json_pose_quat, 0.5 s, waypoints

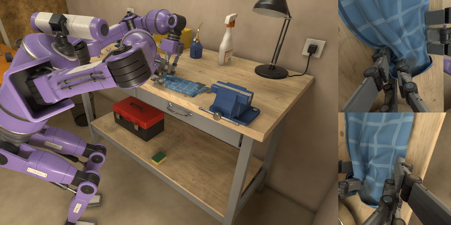R 529 81 917, 34 33 -88, -63 -62 -47, 0. L 566 164 926, -22 -21 -95, -68 -67 30, 6. Camera 517 -917 1397, 5 83 -55, 100 -6 0
{"right": {"position": [0.529, 0.081, 0.917], "rotation": [0.223, -0.894, 0.377, -0.096], "gripper": 0.000}, "left": {"position": [0.566, 0.164, 0.926], "rotation": [0.142, 0.912, -0.380, -0.060], "gripper": 0.006}}

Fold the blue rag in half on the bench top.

{"right": {"position": [0.529, 0.081, 0.913], "rotation": [0.222, -0.894, 0.377, -0.094]}, "left": {"position": [0.570, 0.168, 0.931], "rotation": [0.114, 0.916, -0.382, -0.049], "gripper": 0.026}}
